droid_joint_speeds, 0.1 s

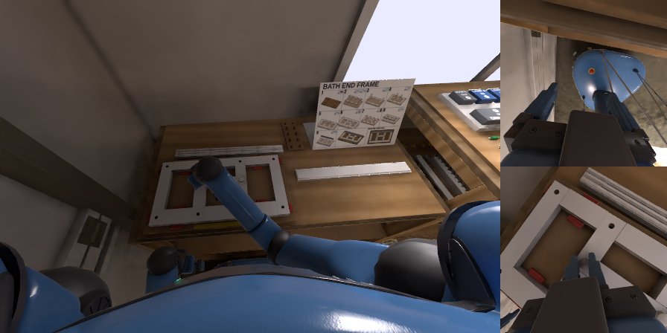R joints -45 19 105 1 -92 0, 472 176 879, 37 38 -85, 71 -70 -1, 20. L joints 3 -44 141 0 -97 -3, 174 220 744, 0 0 -100, 0 -100 0, 94. Torso joints 588. Base. Head -4 56. Camera 101 -5 1502, 56 -4 -83, -7 -100 0

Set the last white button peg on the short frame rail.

[0.00, -0.03, -0.03, 0.00, 0.05, 0.00, 1.00, 0.00, 0.01, 0.00, 0.00, -0.01, 0.00, 0.00, 0.000, 0.000, 0.000, 0.00, 0.00, 0.00]
